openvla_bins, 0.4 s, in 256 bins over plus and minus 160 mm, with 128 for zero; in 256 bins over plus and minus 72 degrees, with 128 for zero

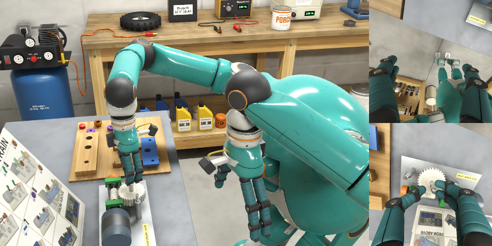R -141 136 1030, 3 88 47, 45 40 -80, 17, tips 0 -18 145, 12 17 147, -12 17 147. L 101 153 747, 1 86 51, -41 -46 78, 126, tips 0 75 145, 12 -74 147, -12 -74 147. Base. Camera 742, -1 -86 -51

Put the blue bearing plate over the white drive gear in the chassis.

135 81 165 129 97 111 116 128 110 128 128 146 128 128 145 128 128 128 128 128 128 128 255 128 128 128 128 128 128 128 128 128 128 128 128
